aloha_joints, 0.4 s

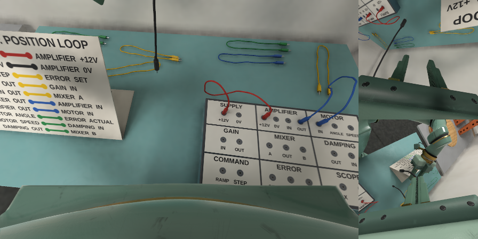R joints 134 20 -62 82 161 -102 138, 406 33 573, -5 70 -71, 40 67 63, 2. L joints 110 58 -64 128 124 -90 60, 463 142 357, 40 -50 -77, 67 73 -12, 40. Torso joints 220. Base. Head 0 66. Camera 178 -1 499, 41 0 -91, 0 -100 0
[1.911, 1.021, -1.114, 2.241, 2.166, -1.564, 1.056, 0.37, 2.337, 0.344, -1.076, 1.439, 2.812, -1.772, 2.405, 0.02, 0.220, 0.000, 0.000, 0.000, 0.001, 1.154]

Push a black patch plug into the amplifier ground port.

[1.910, 1.023, -1.114, 2.241, 2.166, -1.563, 1.054, 0.37, 2.338, 0.342, -1.077, 1.438, 2.811, -1.771, 2.405, 0.00, 0.220, -0.002, -0.003, -0.002, 0.001, 1.153]
